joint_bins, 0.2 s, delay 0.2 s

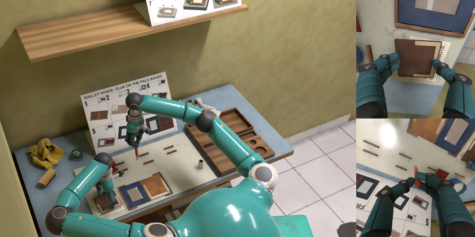R joints 127 29 -68 54 93 -103 -55, 603 8 152, 0 0 -100, -33 94 0, 2, tips 0 -10 145, 12 8 145, -12 10 146. L joints 106 75 -73 112 94 -85 59, 492 218 30, 1 0 -100, -100 3 -1, 69, tips 0 44 146, 12 -42 147, -12 -42 147. Torso joints 358. Base. Camera -545 652 1524, 58 -44 -68, -57 -82 4

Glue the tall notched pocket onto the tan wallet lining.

128 128 128 128 128 128 128 0 128 128 128 128 128 128 128 128 128 131 128 130 128 132 124 128 109 128 128 128 128 128 128 128 128 128 128 128 128 128
